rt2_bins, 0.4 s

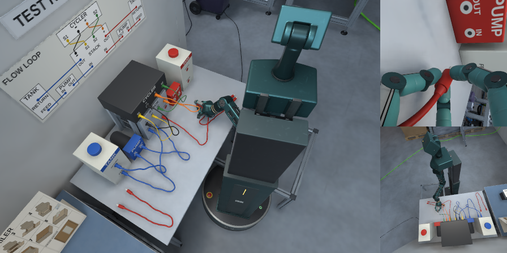R 309 355 865, 48 75 -45, 72 -4 69, 12, tips 0 -12 150, 15 9 151, -11 7 150. Base. Camera -508 115 2055, 47 18 -86, 25 -97 -6

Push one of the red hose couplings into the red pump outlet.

0 121 179 126 128 120 155 255 128 124 131 133 131 132 123 129 132 128 128 128
